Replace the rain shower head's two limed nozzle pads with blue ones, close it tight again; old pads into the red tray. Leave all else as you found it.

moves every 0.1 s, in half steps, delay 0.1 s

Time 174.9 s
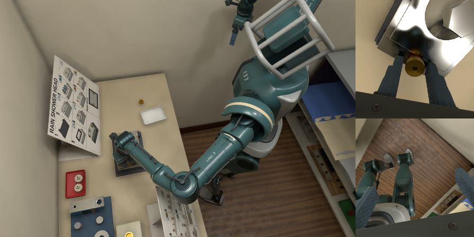C558 R581712502501600500546499589110e652635511 L462779365500600500578501563033e516706317

L500500500500390500500
L500500500500390500500
L500500500502388500500
L500500500502388498500e498498502
L500500500500390498500
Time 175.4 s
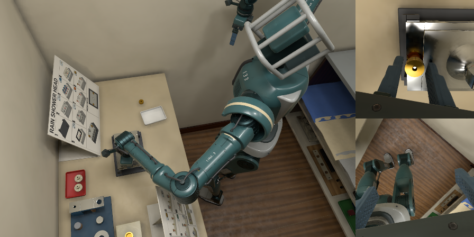C558 R581712502501600500546499589110e652635511 L462779365500600500499500600033e516706317

L500500502500390498500
L500500500500390500500
L500500500502390500500
L500500498502390500500
L500500500500388498500e498492500
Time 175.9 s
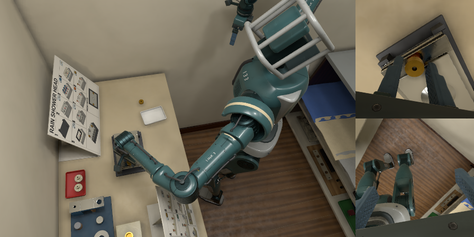C558 R581712502501600500546499589110e652635511 L462779365500600500411500545033e516706317

L500500500500392498500
L498498502500406500500
L502500500500432500485
L502500500500486500500
L500500500500540500500
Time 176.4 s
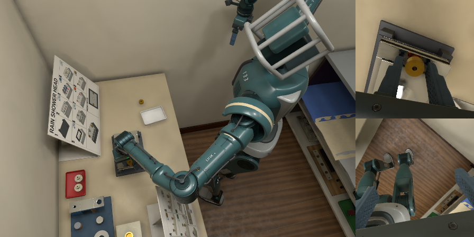C558 R581712502501600500546499589110e652636511 L462779365500600500406500465033e516705317

L500500500500580500500
L500500500500600502500
L500500500500608502492
L500500500500610502500
L500500500500612502500
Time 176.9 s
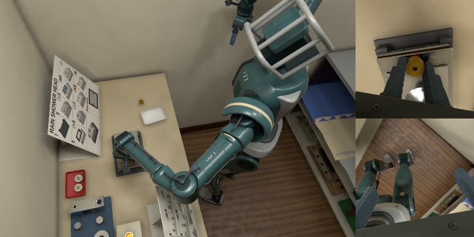C558 R581712502501600500546499589110e652636511 L462779366500600500403500526025e516706317

L500500500500612502500
L500500500500612502500
L500500500500610502500e498494502
L500500500500610502500
L500500500498610502500
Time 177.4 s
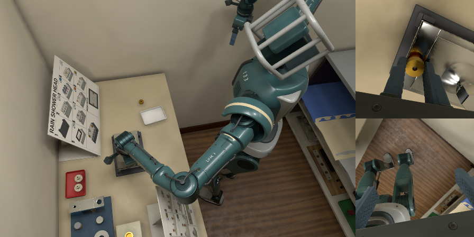C558 R581712502500600500546499589110e652636511 L462779365500600500471500596025e516706317

L500500500498612502500
L500500500498612500500
L500500500498610500500
L500500500498610502500
L500500500500612502500
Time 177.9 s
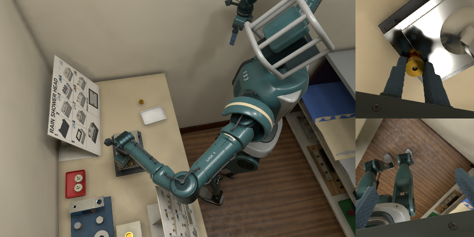C558 R581712502501600500546499589110e652635511 L462780365500600500565500576025e516706317

L500500500500612502500e498492500
L500500500500610502500
L500500500498610502500
L500500500498610502500
L500500500500612502500
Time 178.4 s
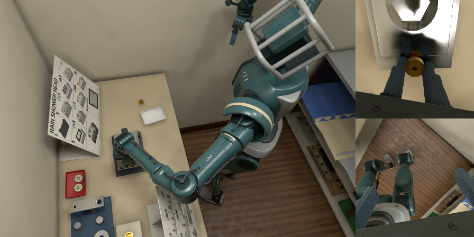C558 R581712502501600500546499589110e652636511 L462780365500600500599500486025e516705317

L500500500500612502500
L500500500500610502500
L500500500500610502500
L500500500500610500500
L500500500500612500500e498494502
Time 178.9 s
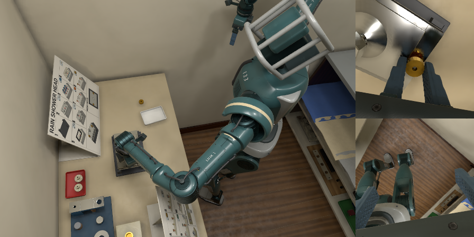C558 R581712502501600500546499589110e652636511 L462780365500600500542500409024e516705317

L500500500500608502500
L500500500500592502500
L500500500500572500500
L500500500500542500500
hold
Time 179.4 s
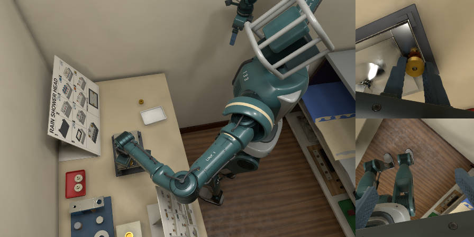C558 R581712502501600500546499589110e652635511 L462780366500600500457500410024e516705317

L500500500500502500500
hold
L500500500500496500515
L500500500500474500509
L500500500500446500500
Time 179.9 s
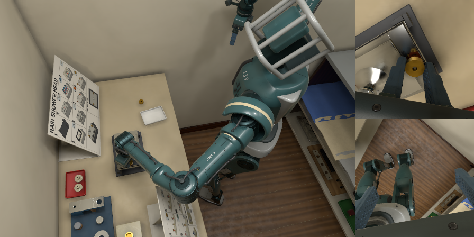C558 R581712502501600500546499589110e652635511 L462780366500600500454500411031e516705317

L500500500500418500500
L500500500500400500500
L500500500500392498500
L500500500500390498500
L500500500500388500500e498496502
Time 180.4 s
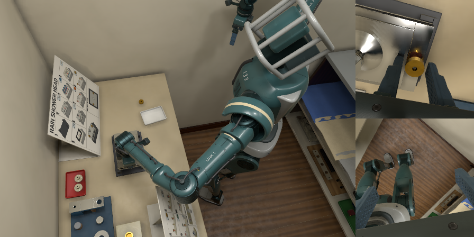C558 R581712502501600500546499589110e652635511 L462780365500600500533500406033e516705317

L500500500500388500500
L500500500502390500500
L500502498502390498500
L500500500500390498500
L500498500500390498500
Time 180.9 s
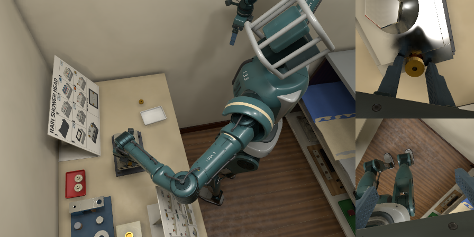C558 R581712502501600500546499589110e651635511 L462780365500600500597500477033e516705317

L500500500500388500500
L500500500500388500500e500492498
L500500500500390500500
L498498500502390500500
L500502500502390498500
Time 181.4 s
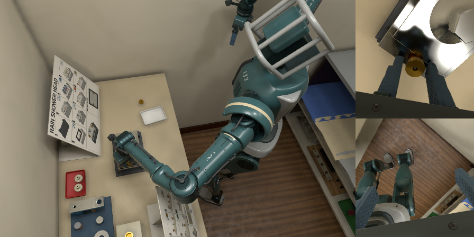C558 R581712502501600500546499589110e652636511 L462780365500600500571501570033e516705317

L500500500502390498500
L502500500500390498500
L500500500500388500500
L500500500500388500500
L500500500502390498500
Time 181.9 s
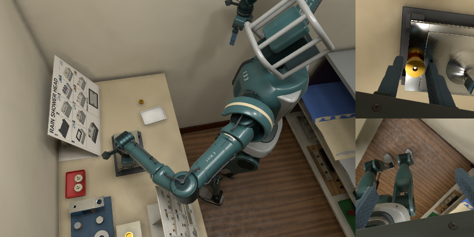C558 R581712502500600500546499589110e652636511 L462780365500600500479500598033e516706317

L500500500502390498500
L500500500500390500500e498496502
L500500500500390500500
L500500502502390500500
L500500500502388498500
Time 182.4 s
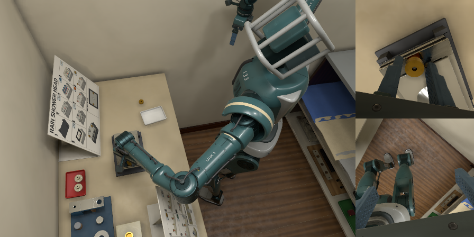C558 R581712502500600500546499589110e652635511 L462780365500600500407500535033e516705317

L500500500500392498500
L500500500500408500500
L500500500500432500485
L500500500500484500500
L500500500500538500500
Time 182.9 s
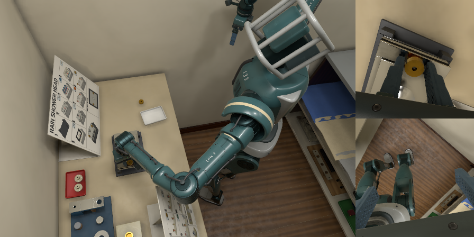C558 R581712502501600500546499589110e652635511 L462780365500600500408500461030e516706317

L500500500500580500500e498490500
L500500500500602502500
L500500500500610502492
L500500500498610502500
L500500500498610502500
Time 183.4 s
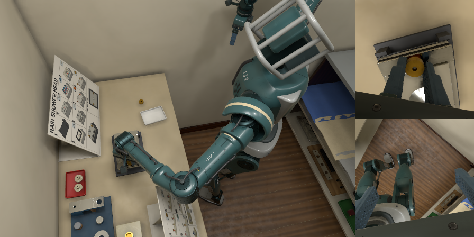C558 R581712502501600500546499589110e652636511 L462780365500600500404500527025e516705317

L500500500500612502500
L500500500500612500500
L500500500500610500500
L500500500500610502500
L500500500500610502500
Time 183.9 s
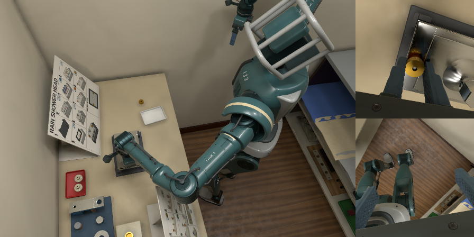C558 R581712502501600500546499589110e652636511 L462780365500600500480500598025e516706317

L500500500498612502500e498496502
L500500500498612500500
L500500500498610500500
L500500500498610502500
L500500500500610502500
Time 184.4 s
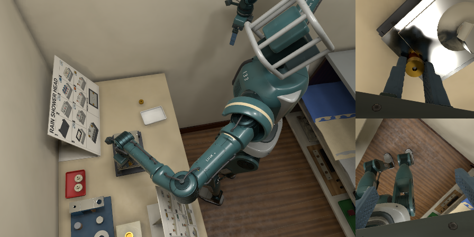C558 R581712502501600500546499589110e652635511 L462780366500600500572500569025e516705317

L500500500500612502500
L500500500500612502500
L500500500500610502500e498490500
L500500500500610502500
L500500500499610504500
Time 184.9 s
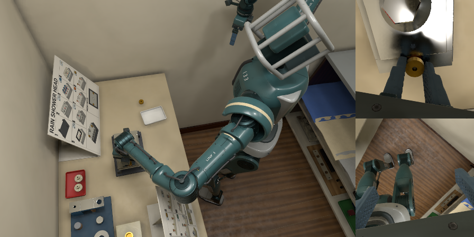C558 R581712502501600500546499589110e652636511 L462780366501600500597499477025e516705317

L500500500499612504500
L500500500500612502500
L500500500500610502500
L500500500500610502500
L500500500500610502500
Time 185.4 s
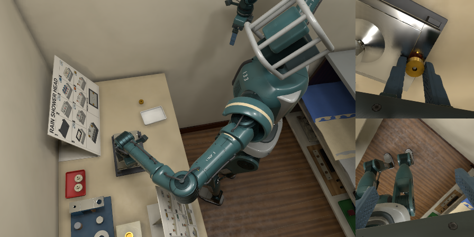C558 R581712502501600500546499589110e652636511 L462780365500600500542500409025e516705317

L500500500500608502500
L500500500500594500500
L500500500500574500500
L500500500500542500500
hold
